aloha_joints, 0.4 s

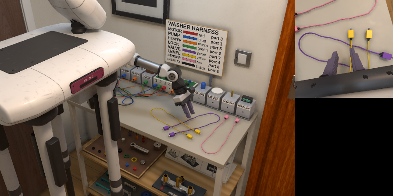R joints -42 97 99 121 81 51 16, 635 -232 77, -1 -47 -88, -100 2 0, 30. Torso joints 678. Base. Camera -544 -790 965, 70 49 -52, 57 -82 -1
[-0.725, 1.694, 1.736, 2.105, 1.413, 0.890, 0.288, 0.27, 0.678, 0.000, 0.000, 0.000]

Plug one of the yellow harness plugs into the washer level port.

[-0.638, 1.650, 1.752, 2.077, 1.389, 0.920, 0.435, 0.27, 0.678, 0.000, 0.000, 0.000]
